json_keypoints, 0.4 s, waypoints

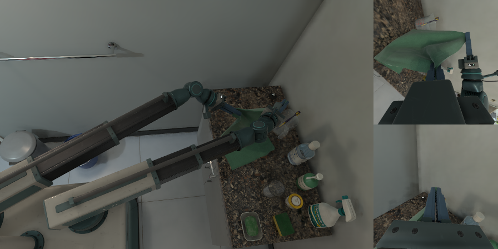R 397 -987 1237, 62 -74 -24, -76 -65 3, 3. L 386 -788 1185, -27 -84 -46, -6 -47 88, 3. Camera -75 -443 2075, 43 -12 -90, -11 -99 7
{"right": {"points": [322.6, -897.5, 1266.6, 405.9, -979.4, 1236.8, 388.7, -994.0, 1237.6]}, "left": {"points": [419.1, -686.4, 1241.0, 385.6, -792.9, 1195.4, 387.0, -782.2, 1175.2]}}

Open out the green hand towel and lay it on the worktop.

{"right": {"points": [271.1, -892.9, 1311.1, 353.2, -980.1, 1324.0, 337.5, -991.5, 1330.4]}, "left": {"points": [391.7, -680.9, 1284.1, 344.4, -791.6, 1282.5, 342.7, -788.8, 1262.7]}}
